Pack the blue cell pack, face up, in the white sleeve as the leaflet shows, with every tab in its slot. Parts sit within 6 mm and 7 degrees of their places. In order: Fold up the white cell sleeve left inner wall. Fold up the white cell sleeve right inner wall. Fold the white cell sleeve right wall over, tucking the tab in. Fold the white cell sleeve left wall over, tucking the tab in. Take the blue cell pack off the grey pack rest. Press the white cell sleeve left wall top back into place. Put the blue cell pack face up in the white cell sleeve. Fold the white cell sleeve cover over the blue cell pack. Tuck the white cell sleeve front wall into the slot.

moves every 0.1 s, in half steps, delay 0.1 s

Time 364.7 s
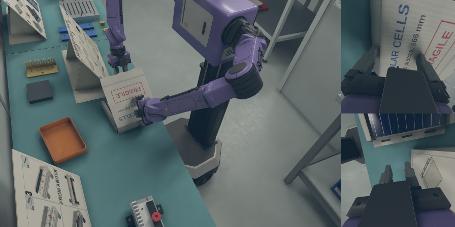C549 R462726500511597480414499449031e455607564 L485726449466575557461434564094e565629404

L494512511473500483500
L494512511471500483500
L494512511471500483500
L496514511469502482500
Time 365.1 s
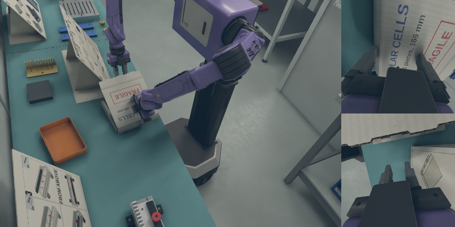C549 R461726501510598481414499449031e456607564 L484728451475586543455450574094e553618412

L496514509470502484500
L497512508470500484500
L497512508472500485500
L497512508474500485500
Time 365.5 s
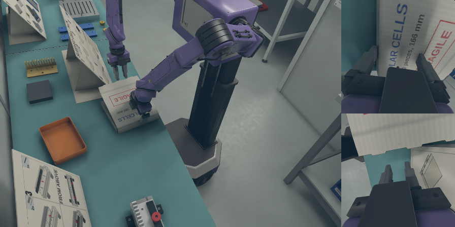C549 R461726501510598481414499449031e456607564 L484730452486596525451471582094e537608430

L497510506478500488500
L497508506481500491500
L497506504485500493500
L497506504489500494500
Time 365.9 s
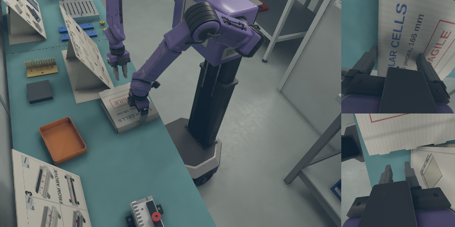C549 R461726501510598481414499449031e456607564 L483731452492599513449485585094e531606440

hold
hold
hold
hold
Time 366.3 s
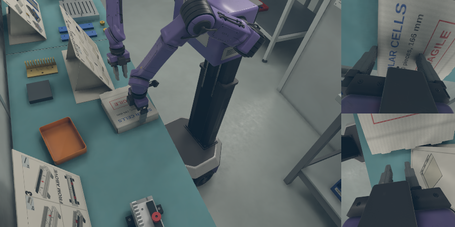C549 R461726501510598481414499449031e456607564 L483732452495600508449491585094e529606444

hold
hold
R498502502
hold
hold
R498500502
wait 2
R503502492
R509502485
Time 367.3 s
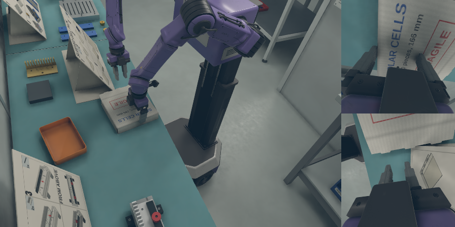C549 R461726501510598481414499449031e455607564 L483732452495600508449491585094e529606444

R511504482
R511506482
R509506481
R509506483
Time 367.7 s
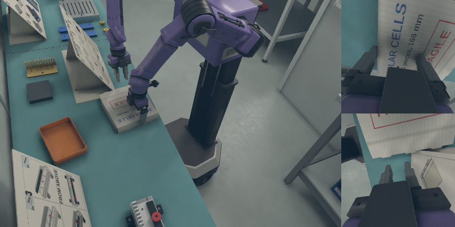C549 R462727499510598481414499449031e456607561 L483732452495600508449491585094e529606444

R507508485
R506510487
R506512487
R506512489
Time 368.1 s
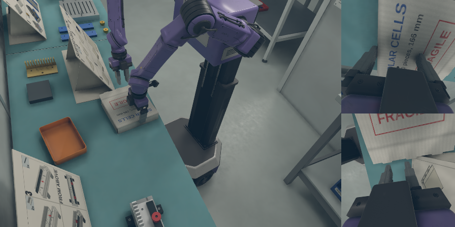C549 R464728496510598481414499449031e456608558 L483732452495600508449491585094e529606444

R506512491
R503512494
R503510496
R500510498
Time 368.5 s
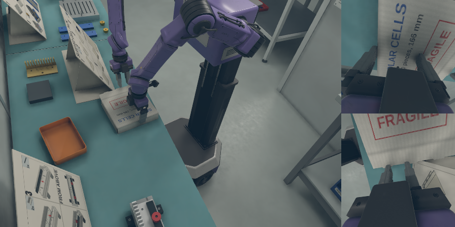C549 R465730494510598481414499449031e457609555 L483732452495600508449491585094e529606444

R500508500
R500506502
R500506502
R500506502
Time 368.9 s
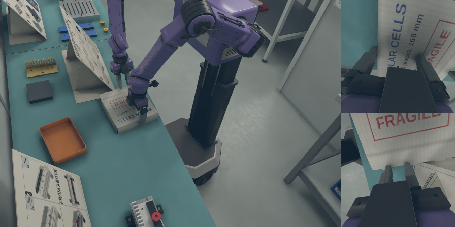C549 R465732494510598481414499449031e457610554 L483732452495600508449491585094e529606444

R500508500
R500508500
R500510500
R500510500
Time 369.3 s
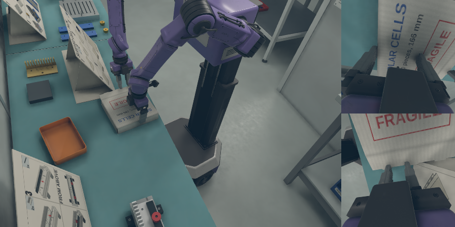C549 R465733494511598481414499449031e456611553 L483732452495600508449491585094e529606444

R500510500
R500510500
R500510498
R500510498
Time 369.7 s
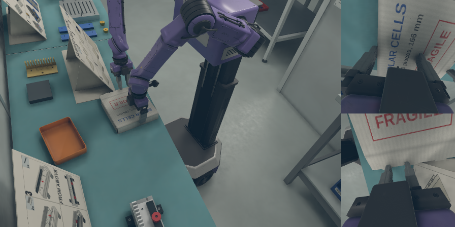C549 R465734494511598481414499449031e456611553 L483732452495600508449491585094e529606444

R502512498
R502512498
R503514496
R503514496
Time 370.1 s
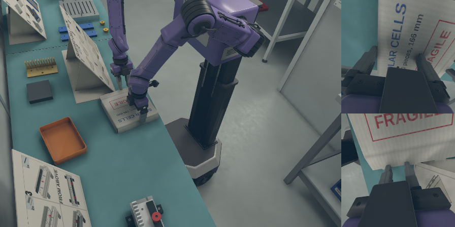C549 R465734493511598481414499449031e456612552 L483732452495600508449491585094e529606444

R503512496 L497502504
R503512496
R503512496 L497502506
R503512494
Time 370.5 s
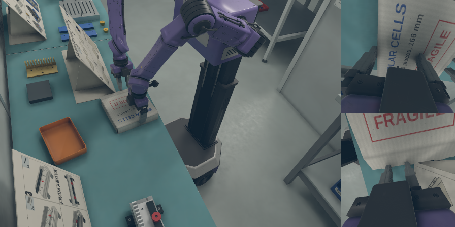C549 R465736493510598481414499449031e456613551 L483732452495600508449491585094e529606444

R503512494
R505510495
R505510493
R505510493
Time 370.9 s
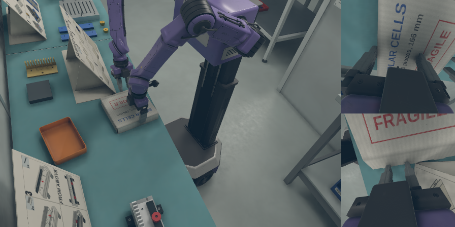C549 R466737493510598481414499449031e457613550 L483732452495600508449491585094e529606444

R505510493 L497500506
R505508493
hold
hold
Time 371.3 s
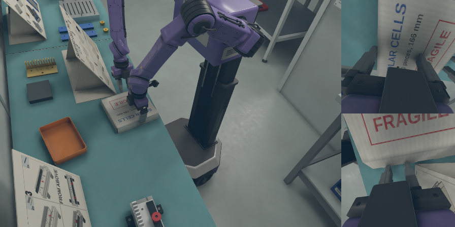C549 R466737492510598481414499449031e457614549 L483732452495600508449491585094e529606444

hold
hold
hold
R503504494
hold
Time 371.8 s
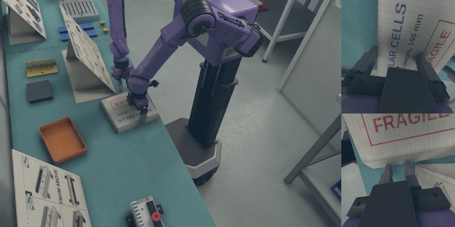C549 R466738492510598482414499449031e457614549 L483732452495600508449491585094e529606444

R505506495 L497500506502500500500
L497500508504500501500
R505506493
R505506493 L497498508506500503500
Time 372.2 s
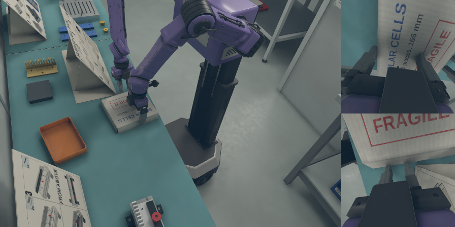C549 R466738492510598481414499449031e457614548 L483732452495600508449491585094e529606444

R505506493
R505504493 L497498508506500503500
R506504491 L495498507506500503500
R506504491 L494498509506500503500
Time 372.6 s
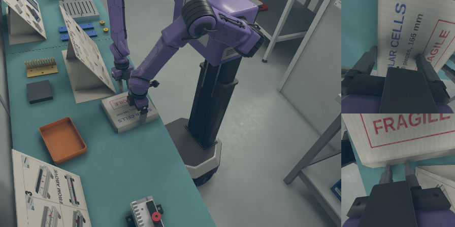C549 R467738491510598482414499449031e457614548 L483732452494599510449489585094e530606443

R506504491 L494498509506500503500
R506502491 L494498509506500503500
R506500491
hold
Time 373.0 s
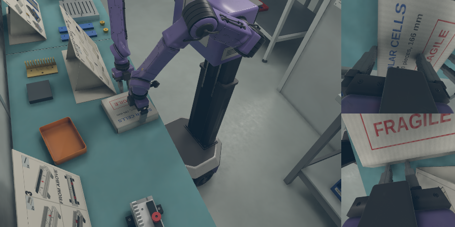C549 R467738490510598482414499449031e457614547 L483732452493599511449487585094e531606441

R503496492
R503496492
R506496491
R506498491
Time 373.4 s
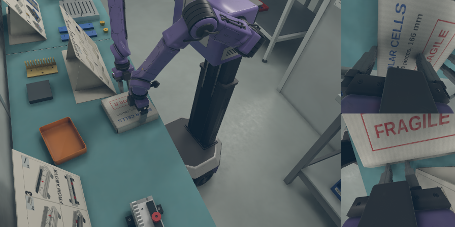C549 R467738490510598482414499449031e458614547 L483732452493599511449487585094e531606441

R506498491
R506498491
hold
R506498491
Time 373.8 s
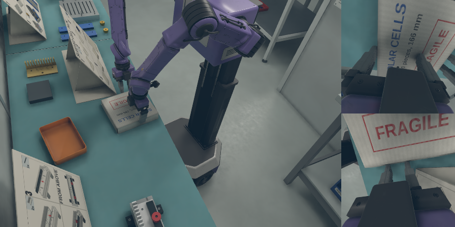C549 R468737490510598482414499449031e458613546 L483732452493599511449487585094e531606441

R506500491
hold
hold
R506502491
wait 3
R505502493498500500500 L494498509506500503500
R503502496500500500500
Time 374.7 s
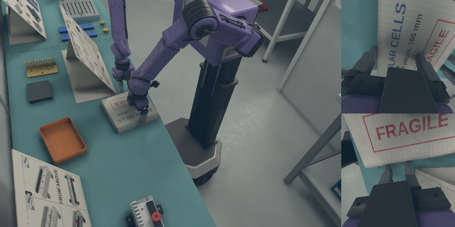C549 R468737489510598482414499449031e458613546 L483732452493599511449487585094e531606441

R502504500e498504502 L495498507
R501506504502500500500e498504502
R501506508502500500500 L497500506506500503500
R499506508504500503500
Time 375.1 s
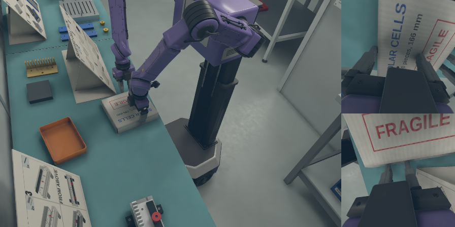C549 R468738491509598484414500449031e458613546 L483731452493599512449485585094e531606440

R497506506506500503500
R497506504506500503500 L497500504
R497506504506500503500
R497506506506500503500
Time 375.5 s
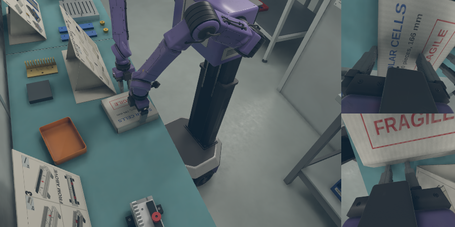C549 R467738492507599487414500449031e459613545 L483731452492599514449484585094e532606439

R497506506506500503500
R497506504506500503500
R497508504506500503500
R497508504506500503500
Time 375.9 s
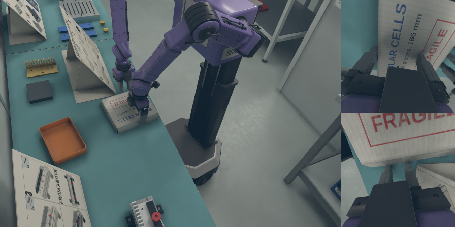C549 R466739493505599490414500449031e460613543 L483731452492599514449484585094e532606439

R497508506506500503500
R497506504506500503500
R497506504504500503500
R498504502
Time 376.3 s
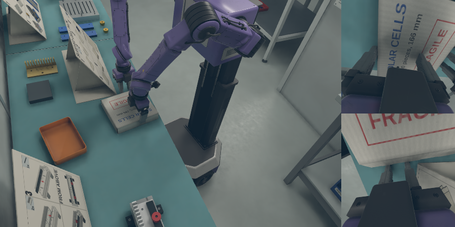C549 R466740494503600494414500449031e462613540 L483731452492599514449484585094e532606439

R498502502502500502500
hold
hold
hold
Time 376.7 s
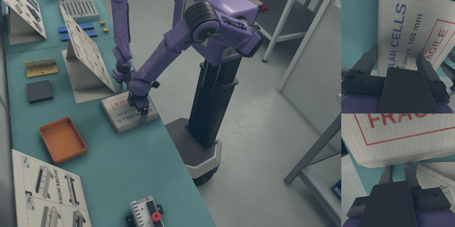C549 R466741494502600495414499449031e462613539 L483731452492599514449484585094e532606439

hold
R500502498
R503502496
R503502494498500498500 L497500506
R503500492
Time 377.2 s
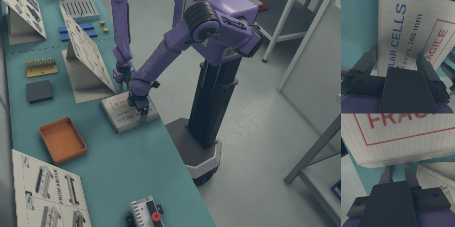C549 R466741494502600495414499449031e462613539 L483731452492599514449484585094e532606439

R506500489
R506498489496502499500 L497500508
R506498487
R506498487
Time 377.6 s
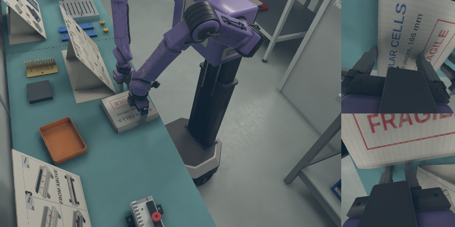C549 R467741493503600494414500449031e462614539 L483731452492599513449484585094e532606439

R507498485496500497500
R507496485
R506496487496500497500
R506496487
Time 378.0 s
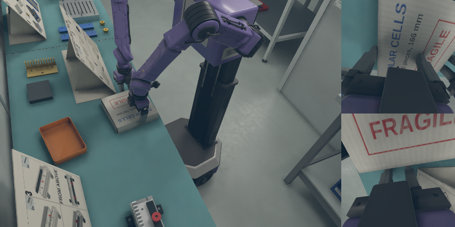C549 R468741491504600493414500449031e462614539 L483731452492599513449484585094e532606439

R506498487
R506498487
hold
R503498492
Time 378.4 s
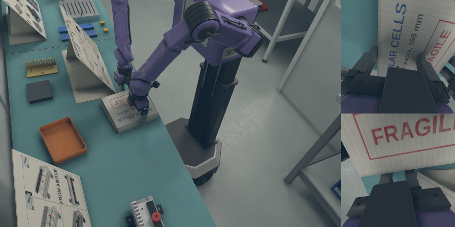C549 R468740489504600493414500449031e463614538 L483731452492599513449484585094e532606439

R503498494
hold
hold
hold
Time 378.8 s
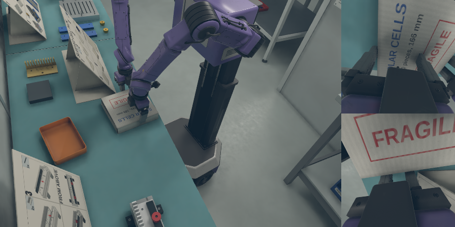C549 R469740489504600493414500449031e463614538 L483731452492599514449484585094e532606439

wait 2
R501498496
L497502508500500500500
R503498494
L497504508498500498500
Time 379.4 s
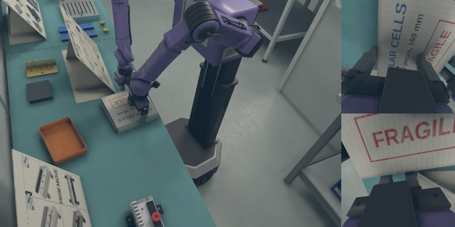C549 R469740489504600493414500449031e463614538 L483731452492599513449484585094e532606439

L496504509496500497500
hold
R500496498 L496506509496500497500
L497506508496500497500
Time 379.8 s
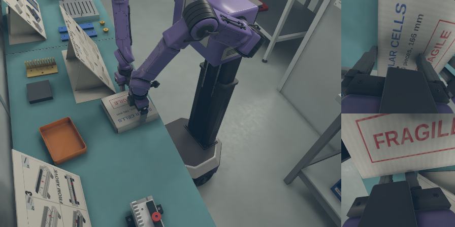C549 R469740488504600493414500449031e463614537 L483731452493599512449487585094e531606441

L495506507496500497500
L497506508
R500498498498500500500 L497506508498500500500
L497506508498500500500
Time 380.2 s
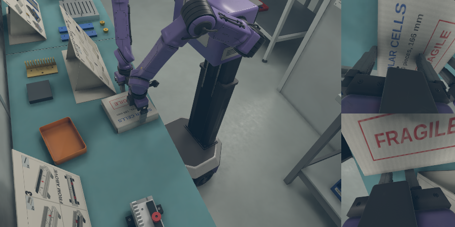C549 R469740488504600493414500449031e463614538 L483732452495600508449490585094e529606444

hold
L497506508498500498500
hold
hold
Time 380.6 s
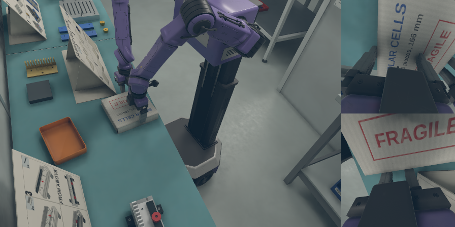C549 R469740488504600492414499449031e463614538 L483732452496600507449491585094e529606445

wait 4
R500498500
R497498504 L497506506
R495498507
R492500513 L497506504
R491500519 L500506502
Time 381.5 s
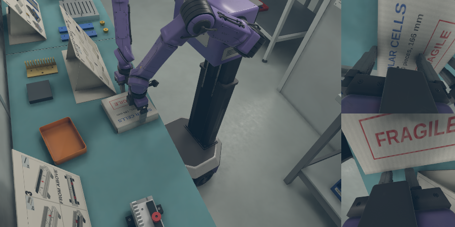C549 R469740489504600492414499449031e463614538 L483732452496600507449492585094e529606445

R490500521
R490498521 L500508500
R490496521
R490494521
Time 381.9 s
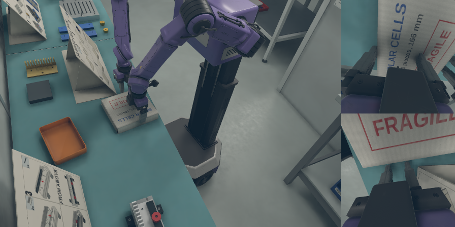C549 R467740492504600492414499449031e462613540 L483732452496600507449491585094e529606445

R490494521
R491492519
R493490517
R493490515
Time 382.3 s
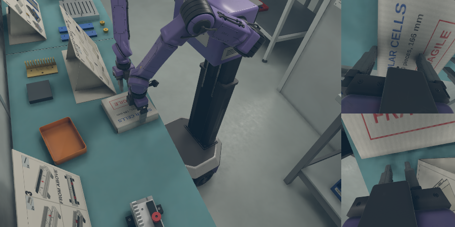C549 R466738496504600492414499449031e461611543 L483732452496600507449491585094e529606445

R496490513
R496490511
R496492509
hold
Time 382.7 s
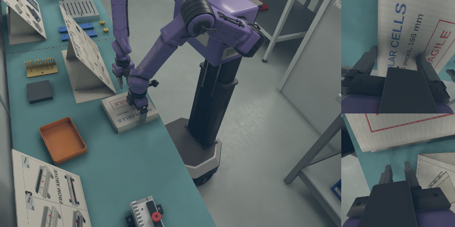C549 R465736498504600492414499449031e461609545 L483732452496600507449491585094e529606445

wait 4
L500506500
L500504500
L502502498
L502500498
L503498496
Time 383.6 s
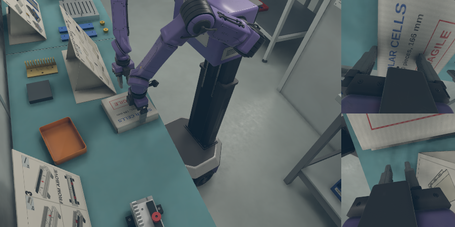C549 R465736499504600492414499449031e461609546 L483732452496600508449491585094e529606445

L503496494
L503496494
L503494494
L505494495
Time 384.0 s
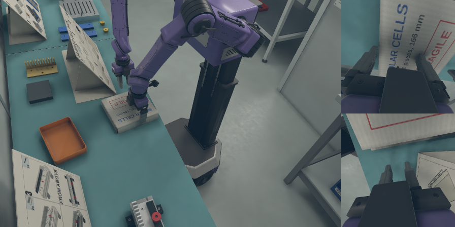C549 R465736499504600492414499449031e461609546 L484731451496600507449492585094e529605445

hold
L503496496
hold
L500498498
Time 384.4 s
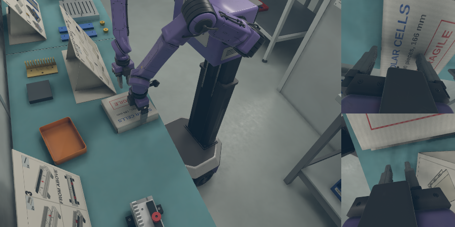C549 R465736499504600492414499449031e461608546 L484731451496600507449492586094e530604444

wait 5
L502500500
hold
L504500501
L502500500
